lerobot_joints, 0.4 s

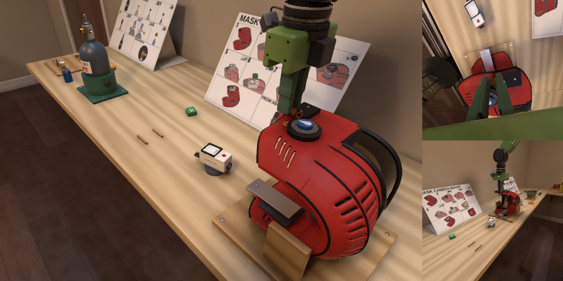R joints 13 36 104 0 40 -78, 815 -172 222, 0 0 -100, 91 -42 0, 14. Torso joints 655. Camera 382 -217 462, 74 32 -59, 40 -92 1
{"j1.pos": 12.8, "j2.pos": 36.1, "j3.pos": 103.8, "j4.pos": -0.4, "j5.pos": 40.2, "j6.pos": -77.7, "grip.pos": 14, "t1.pos": 654.9}

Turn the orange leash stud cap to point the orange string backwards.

{"j1.pos": 13.0, "j2.pos": 35.6, "j3.pos": 103.4, "j4.pos": -0.4, "j5.pos": 41.2, "j6.pos": -78.0, "grip.pos": 0, "t1.pos": 655.0}
